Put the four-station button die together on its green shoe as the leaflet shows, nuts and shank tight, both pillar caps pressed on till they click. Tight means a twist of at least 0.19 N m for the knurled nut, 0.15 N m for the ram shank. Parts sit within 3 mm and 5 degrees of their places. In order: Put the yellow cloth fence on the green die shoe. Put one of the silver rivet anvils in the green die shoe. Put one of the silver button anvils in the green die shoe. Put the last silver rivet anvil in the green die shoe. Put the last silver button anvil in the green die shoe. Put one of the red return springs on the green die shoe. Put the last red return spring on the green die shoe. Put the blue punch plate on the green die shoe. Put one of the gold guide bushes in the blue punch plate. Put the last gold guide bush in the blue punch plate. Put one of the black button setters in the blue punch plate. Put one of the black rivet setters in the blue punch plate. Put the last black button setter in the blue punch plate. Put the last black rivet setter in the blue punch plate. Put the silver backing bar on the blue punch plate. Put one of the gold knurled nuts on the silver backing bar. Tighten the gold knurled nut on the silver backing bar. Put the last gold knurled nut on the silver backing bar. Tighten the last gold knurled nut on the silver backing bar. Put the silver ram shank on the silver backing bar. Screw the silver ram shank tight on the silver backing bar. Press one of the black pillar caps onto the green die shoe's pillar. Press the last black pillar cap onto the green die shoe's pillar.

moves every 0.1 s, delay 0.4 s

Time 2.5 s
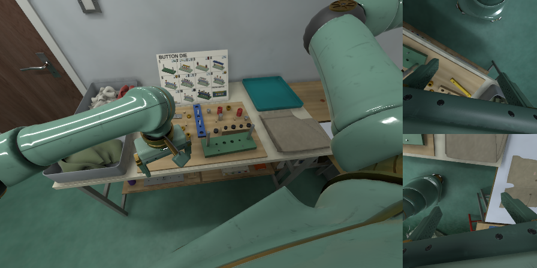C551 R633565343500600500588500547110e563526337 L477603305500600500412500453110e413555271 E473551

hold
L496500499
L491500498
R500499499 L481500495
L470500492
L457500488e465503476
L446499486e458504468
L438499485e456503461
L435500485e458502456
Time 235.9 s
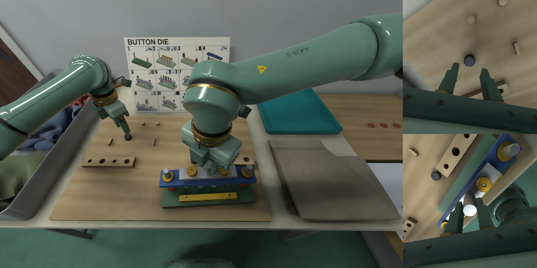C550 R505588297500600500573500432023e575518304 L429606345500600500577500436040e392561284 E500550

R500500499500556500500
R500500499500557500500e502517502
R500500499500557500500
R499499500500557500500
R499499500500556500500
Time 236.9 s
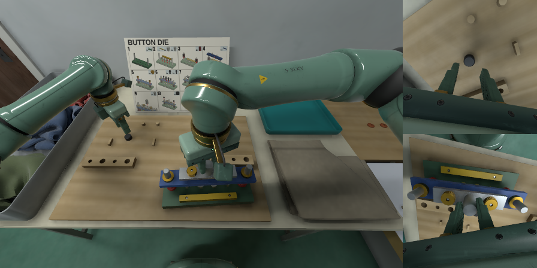C550 R505588297500600500405500468023e576532306 L429607345500600500577500436040e392561284 E500550

R500499499500542500500
R501499499500526500500
R501499499500513500500
hold
hold
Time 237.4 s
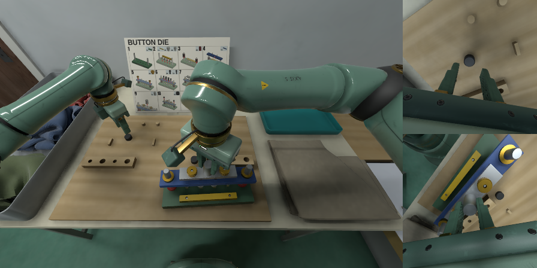C550 R504588297500600500421500562024e576540306 L429607345500600500577500436040e392561284 E500550

R501500499500512500500
R501500499500521500500
R501500499500520500500
R501500499500513500500
R501500499500507500500
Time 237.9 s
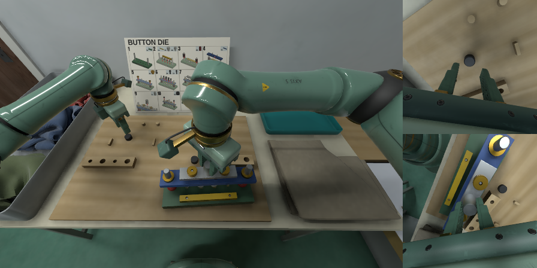C550 R505588297500600500432500574024e576541306 L429607345500600500577500436040e392561284 E500550

hold
hold
R500500498500511499500e497507500
R500500499500520499500
R500500499500519500500
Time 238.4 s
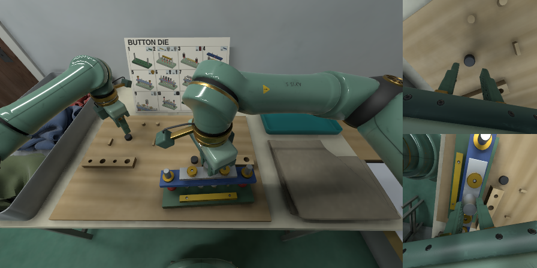C550 R505588297500600500453499588024e576544306 L429607345500600500577500436040e392561284 E500550

R500500499500514500500
R500500499500508500500
hold
hold
R500500499500512500500
